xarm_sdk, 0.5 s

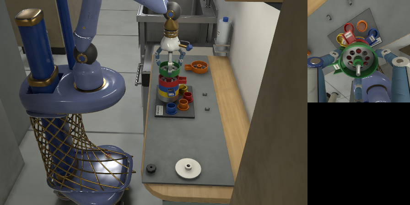R 455 -61 1068, 0 0 -100, -86 -51 0, 90, tips 0 -54 147, 46 26 146, -46 26 146. Base. Camera 433 -1232 1742, -3 80 -60, 100 4 0
arm.set_servo_cartesian([454.9, -61.0, 1068.1, 179.7, -0.1, -59.6])
arm.set_gripper_position(541)
arm.move_thumb(0.0, -53.9, 146.6)
arm.move_index(45.7, 25.6, 146.4)
arm.move_middle(-46.5, 26.2, 146.5)
base.move(0.0, 0.0, 0.0)

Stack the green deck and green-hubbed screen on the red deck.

arm.set_servo_cartesian([453.4, -60.2, 1040.9, 179.8, -0.2, -59.6])
arm.set_gripper_position(454)
arm.move_thumb(0.0, -45.9, 145.8)
arm.move_index(32.9, 18.9, 145.5)
arm.move_middle(-34.7, 21.0, 145.5)
